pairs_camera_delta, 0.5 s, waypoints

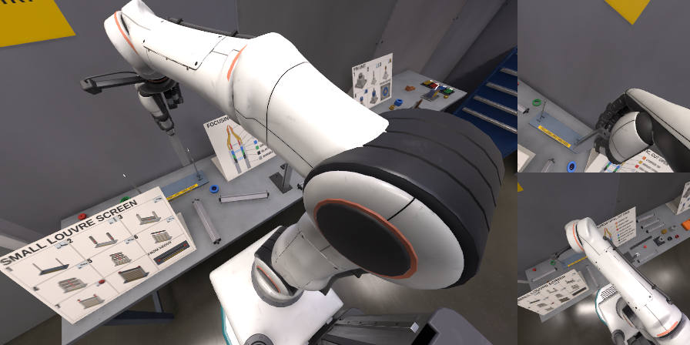R -281 -142 578, 1 62 79, -55 -66 52, 15, tips 21 48 176, 33 84 178, 9 84 178, -14 61 79, -31 60 72. Base. Head -34 52. Camera 778, 0 -62 -79

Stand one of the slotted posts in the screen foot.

position x=-104 y=+4 z=-38 rotation rx=-0.1 ry=-0.5 rz=+0.1 grip=-15 thumb thumb_x=+0 thumb_y=+17 thumb_z=-6 index index_x=-1 index_y=-8 index_z=-3 middle middle_x=-1 middle_y=-10 middle_z=-5 ring ring_x=+0 ring_y=+0 ring_z=+0 little little_x=+1 little_y=+0 little_z=+0 | base forward=+0 left=+0 turn_left=+0.0
